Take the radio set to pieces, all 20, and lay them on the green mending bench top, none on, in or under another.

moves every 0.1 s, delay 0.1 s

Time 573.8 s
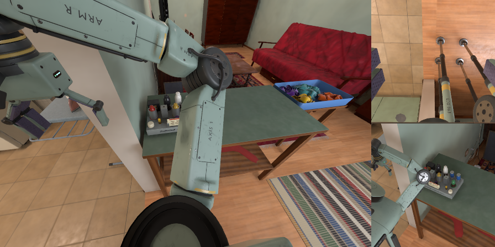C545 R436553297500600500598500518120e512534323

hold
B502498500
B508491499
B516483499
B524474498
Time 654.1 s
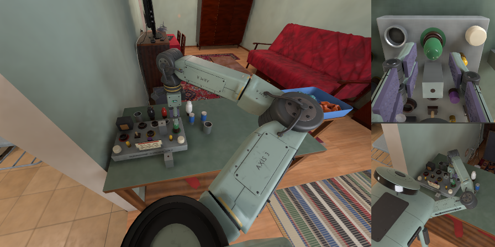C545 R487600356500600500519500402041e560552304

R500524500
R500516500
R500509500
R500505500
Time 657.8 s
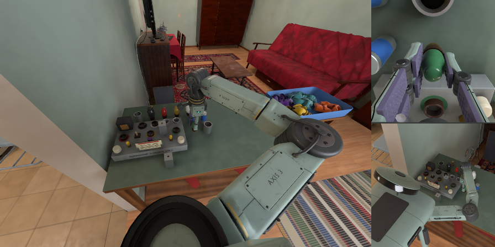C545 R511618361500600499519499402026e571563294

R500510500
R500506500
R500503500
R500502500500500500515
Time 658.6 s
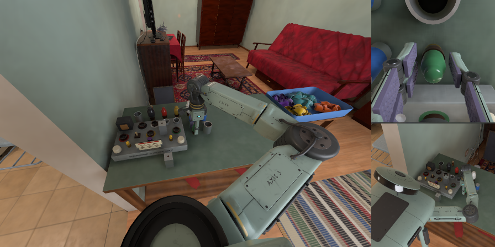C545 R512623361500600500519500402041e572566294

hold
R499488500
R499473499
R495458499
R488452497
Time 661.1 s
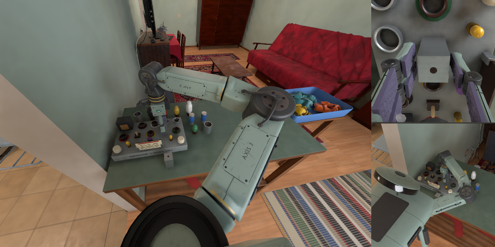C545 R471608353500600500519500402044e552553313

R500500500500500500485
hold
hold
hold
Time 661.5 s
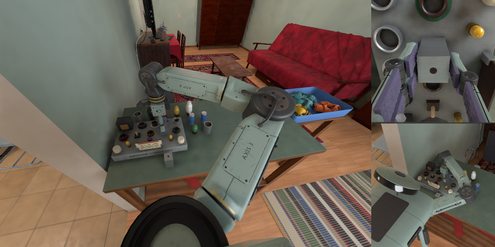C545 R471608353500600500519500402034e552553313

hold
hold
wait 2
R500492500
R500483500
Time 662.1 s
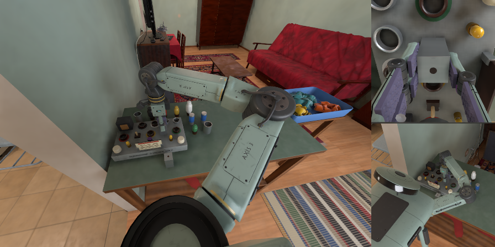C545 R471608353500600500519500402034e552553313

R500468500
R501461500
R500465500
R500476500
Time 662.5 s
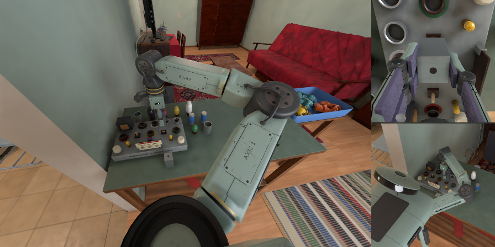C545 R471597353500600500519500402034e551548311

R500489500
R500496500
hold
hold
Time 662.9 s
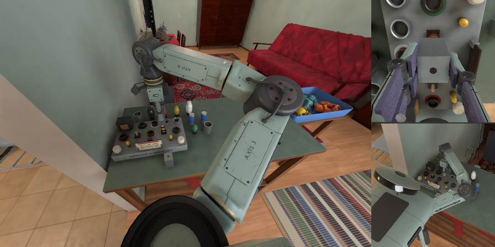C545 R471591353500600500519500402034e550545311

R509497498
R520494495
R535495491
R545500488
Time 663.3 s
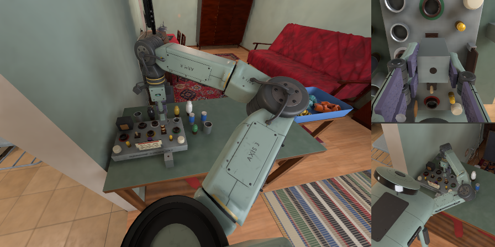C545 R475590352500600500519500402034e553545308

R550506487
R550510487
R548516488
R545522489
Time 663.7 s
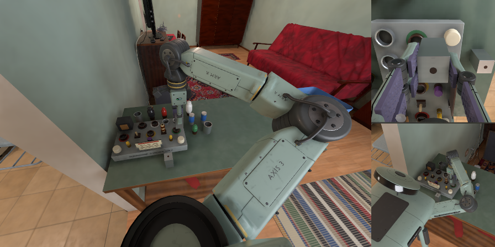C545 R494591347500600500519501402034e566550295

R539530490
R533537491e518508468
R523543494e513506475
R515542496e509511485
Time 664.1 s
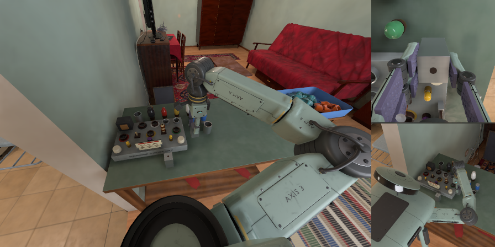C545 R511604342500600500519500402034e577557282

R507535499
R502523500
R500512500
R499507500
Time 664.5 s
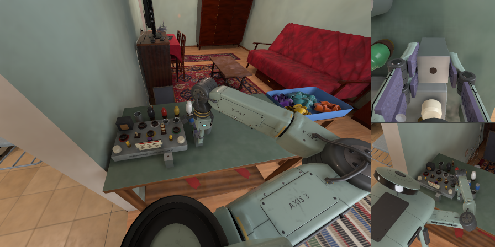C545 R515618341500600500519500402034e579562278

R500503500
R500502500500500500514
R500501500500500500510
hold
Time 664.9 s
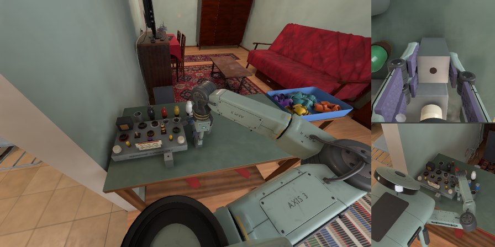C545 R515620342500600500519500402034e579563278

hold
hold
hold
R500491500
R499480500
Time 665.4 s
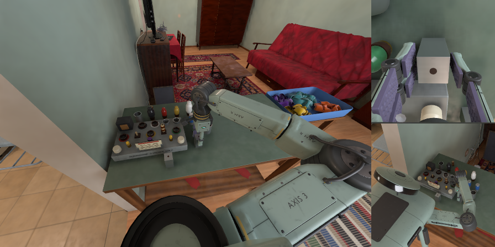C545 R515620342500600500519500402044e579563278

R495468501
R488462503
R476465507
R464474509500500500487
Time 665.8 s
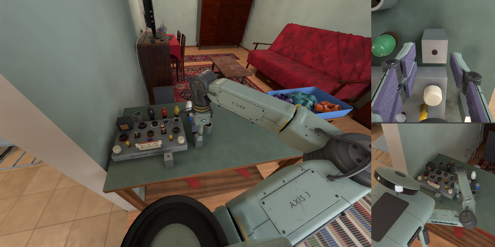C545 R513608342500600500519500402044e577557280

R455482511
R452488512
R450492513
R451495513
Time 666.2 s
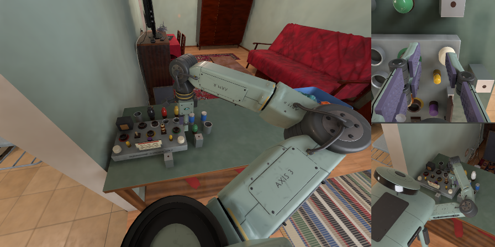C545 R496599346501600500519500402031e568550293

R454498512
R456500511500500501500
R468504508
R481505505
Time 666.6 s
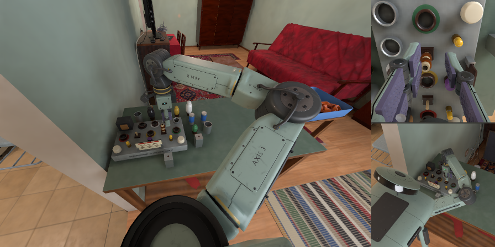C545 R476598351501600500519500402031e554546307

R492504503
hold
hold
hold
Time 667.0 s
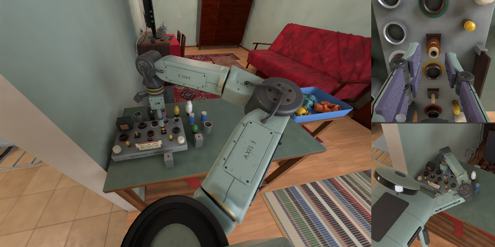C545 R471600353500600500519500402031e551546311

R501506499
R501513499
R501521499
R500525500
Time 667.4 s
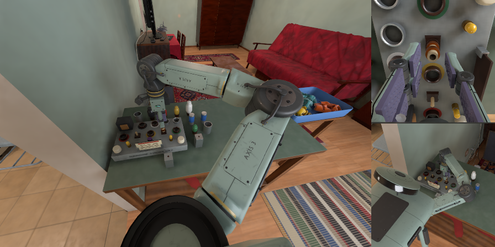C545 R471603353500600500519500402031e551548311

R500522499
R500515500
R500507500
R500504500
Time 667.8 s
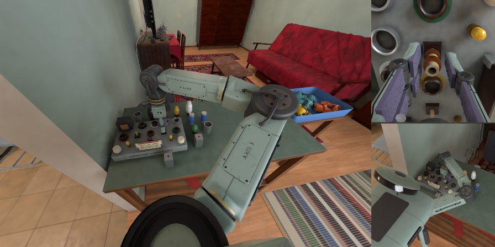C545 R471611352500600500519500402031e552551312

R500502500
hold
hold
R500500500500500500484
hold
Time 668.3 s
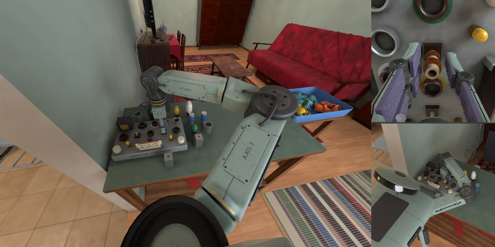C545 R471612352500600500519500402031e552552312

hold
hold
hold
hold
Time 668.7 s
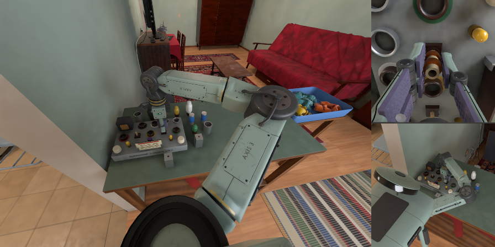C545 R471612352500600500519500402019e552552312

hold
hold
R500491500
R500483500
R500479500
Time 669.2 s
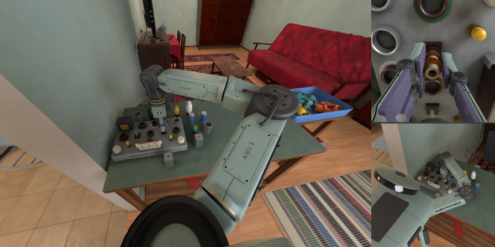C545 R471610352500600500519500402019e552551311

R500481500
R500488500
R500495500
hold
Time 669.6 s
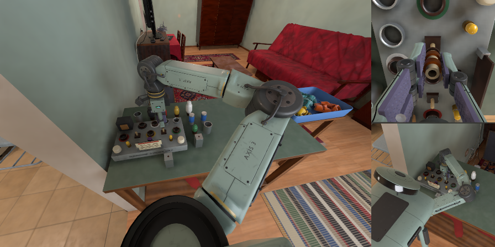C545 R471603352500600500519500402019e552548311

hold
R499491506
R498482516
R496479532
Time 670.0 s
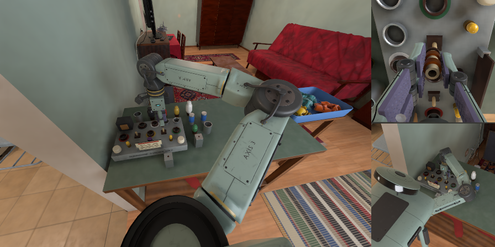C545 R471601354500600500519500402019e551547311

R494482546
R492488553
R492493556
R492500557
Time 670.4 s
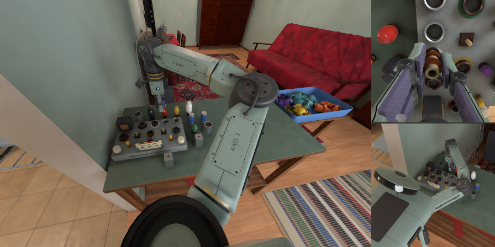C545 R468594373500600499519499402019e541546317

R493505556
R493513555
R493521553
R493532546
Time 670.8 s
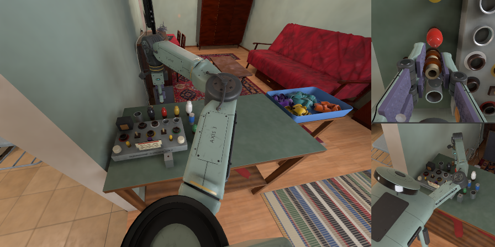C545 R465597395500600498519499402019e525550327

R495541537
R497549524
R499550512
R499541504
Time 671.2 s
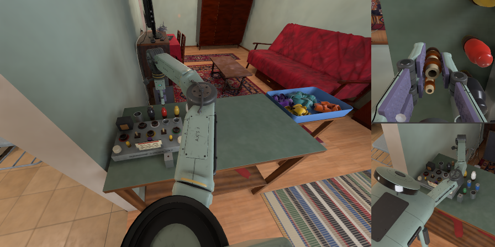C545 R463614408500600499519499402019e512560333

R500527501
R500515500
R500508500
R500504500
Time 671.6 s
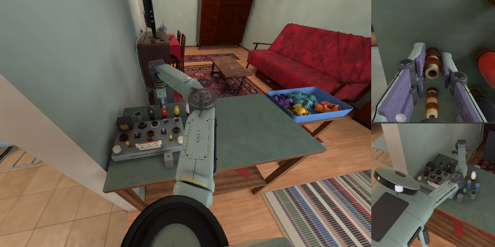C545 R463624409500600500519500402019e514566334

R500503500500500500514
R500501500500500500512
R500501500
hold
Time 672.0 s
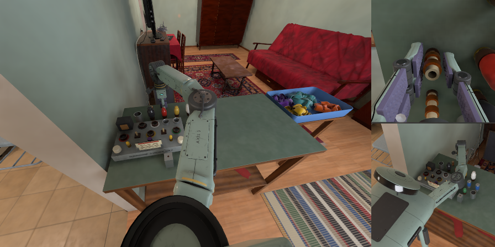C545 R463625409500600500519500402029e514567334

hold
hold
R500489500
R500476500
R500460499
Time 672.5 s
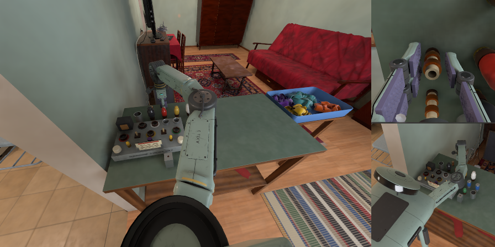C545 R463624409500600500519500402031e514566334

R499452495
R498452482
R498461467500500500485
R499473455
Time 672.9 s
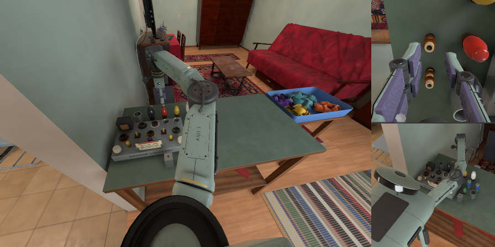C545 R463606406500600500519500402031e514557332

R499483449
R497491446
R497494444
R497498443
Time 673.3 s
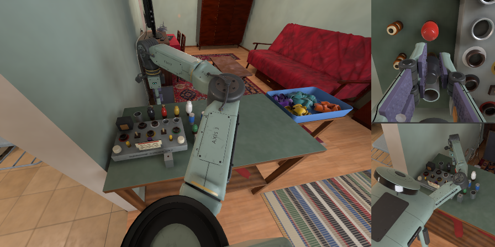C545 R462598386500600501519501402016e529550325

R497500444
R497503444
R497504443
R497505443
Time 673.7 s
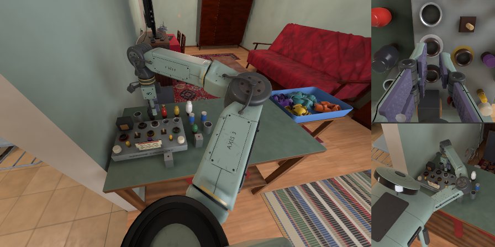C545 R461597363500600501519501402016e540546318

R497506445e515507493
R497507446e513511496
R497507449
R498506461
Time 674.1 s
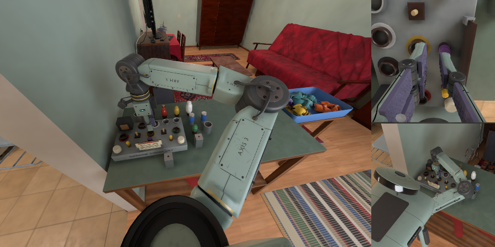C545 R460599340500600501519501402016e547547314

R499504474
R499502488
hold
R500501499
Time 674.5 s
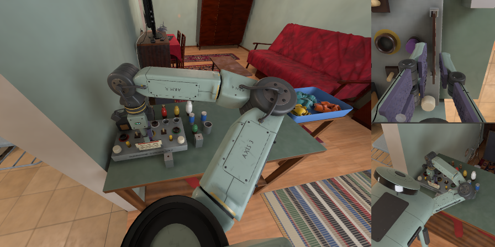C545 R459601328500600501519501402016e548547313

hold
R500502500
R499508500
R499515500
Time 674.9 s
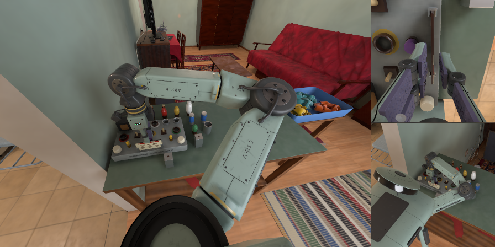C545 R460601328500600500519500402016e549547313

R499517500
R500515500
R500510500
R500506500
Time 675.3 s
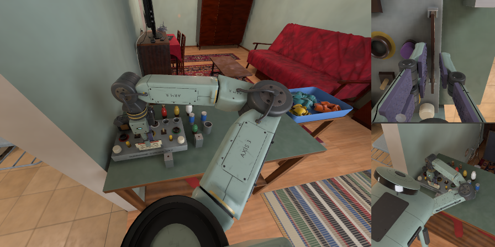C545 R459608328500600500519500402016e549550314

hold
hold
R500500500500500500484
hold
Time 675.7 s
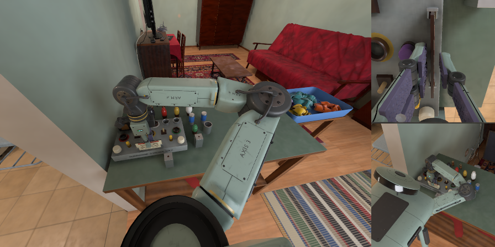C545 R459609328500600500519500402016e549550314

hold
hold
hold
hold
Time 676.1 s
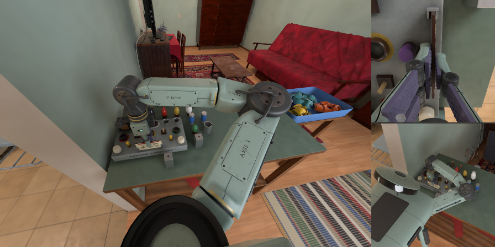C545 R459609328500600500519500402003e549550314

hold
hold
hold
hold
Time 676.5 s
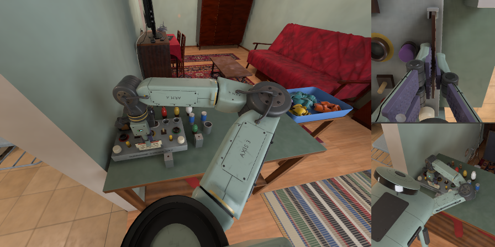C545 R459609328500600500519500402003e549550314

R500491500
R500482500
R501478500
R500479500
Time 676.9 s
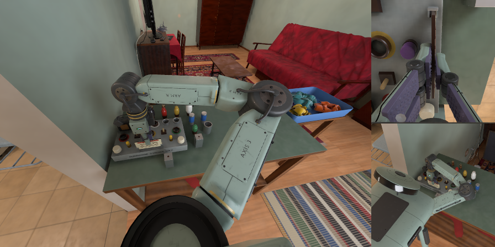C545 R459606328500600500519500402003e549549314

R500487500
hold
hold
hold
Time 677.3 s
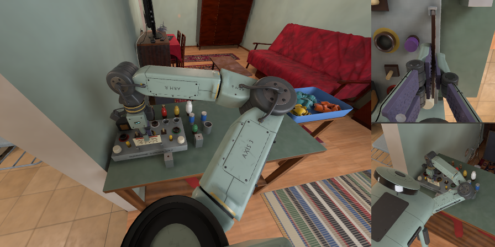C545 R459600328500600500519500402003e548547313

Re500506503
Re499515507
Re498521510
Re498521510
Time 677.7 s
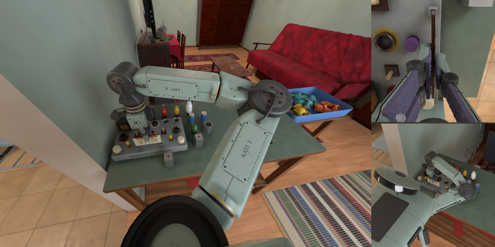C545 R459600328500600500519500402003e548549314

R507494501504500500500
R517488503509500501500e518494483
R534486506512500502500e535495468
R548490508512500503500
